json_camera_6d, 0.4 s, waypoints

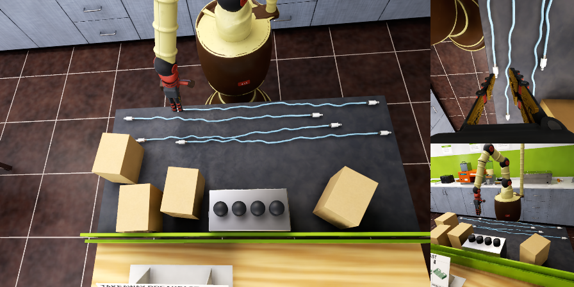R -169 -179 1214, 3 37 93, -3 93 -37, 36. Base. Camera 1148, -11 -36 -93
{"arm": {"position": [-0.169, -0.179, 1.214], "rotation": [0.999, 0.016, -0.040, -0.029, 0.929, -0.370], "gripper": 0.036}, "base": [0.000, 0.000, 0.000]}

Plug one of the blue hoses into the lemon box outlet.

{"arm": {"position": [-0.167, -0.199, 1.234], "rotation": [0.999, 0.011, -0.050, -0.028, 0.933, -0.359], "gripper": 0.036}, "base": [0.001, 0.000, 0.000]}
